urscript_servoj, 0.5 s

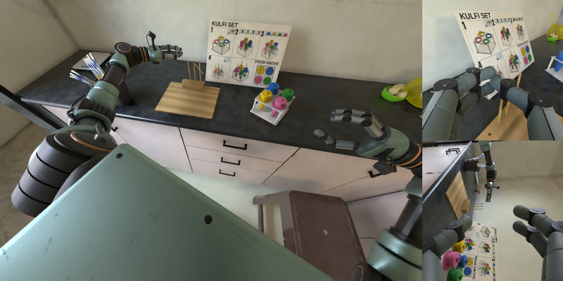R joints 22 23 107 112 -84 -52, 479 -102 252, 0 100 0, 0 0 100, 52, tips 0 -35 146, 12 34 147, -12 34 147. L joints 27 59 61 122 -57 18, 651 556 203, 86 -47 -17, -48 -88 0, 0, tips 0 5 144, 12 -4 145, -12 -4 145. Torso joints 646. Base. Head 32 57. Camera 113 38 544, 46 29 -84, 53 -85 0
servoj([0.3889, 0.3936, 1.8623, 1.9467, -1.4611, -0.9118]) # right
rq_move(149) # right
set_thumb([0.000, -0.035, 0.146]) # right
set_index([0.012, 0.034, 0.147]) # right
set_middle([-0.012, 0.034, 0.147]) # right
servoj([0.4636, 1.0294, 1.0662, 2.1341, -0.9922, 0.3186]) # left
rq_move(255) # left
set_thumb([0.000, 0.005, 0.144]) # left
set_index([0.012, -0.004, 0.145]) # left
set_middle([-0.012, -0.004, 0.145]) # left
set_torso([0.646])
set_base([0.000, 0.000, 0.0000])
set_head([0.5571, 0.9948])

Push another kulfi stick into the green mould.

rq_move(148) # right
set_thumb([0.000, -0.036, 0.146]) # right
set_index([0.012, 0.035, 0.147]) # right
set_middle([-0.012, 0.035, 0.147]) # right
servoj([0.4653, 1.0357, 1.0729, 2.1337, -0.9917, 0.3278]) # left
rq_move(202) # left
set_thumb([0.000, 0.027, 0.150]) # left
set_index([0.012, -0.031, 0.151]) # left
set_middle([-0.012, -0.030, 0.151]) # left
set_base([0.000, 0.000, 0.0003])
